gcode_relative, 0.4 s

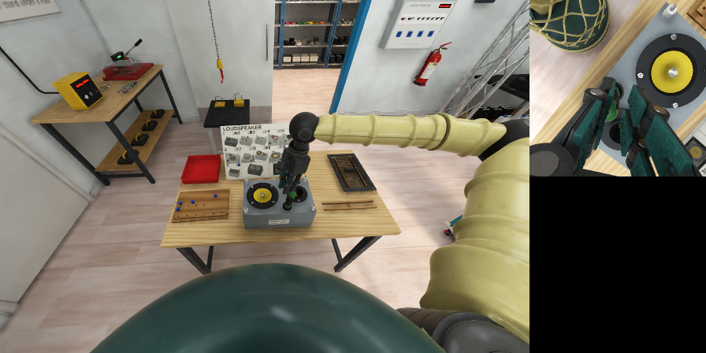R 528 -127 274, -10 13 -99, 93 36 -4, 18. Base. Head -5 48. Camera 129 -8 780, 67 -6 -74, -9 -100 0

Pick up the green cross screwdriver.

G91 G1 X-2.7 Y-16.3 Z0.0 A-1.8 B0.2 C-39.8 S17.8
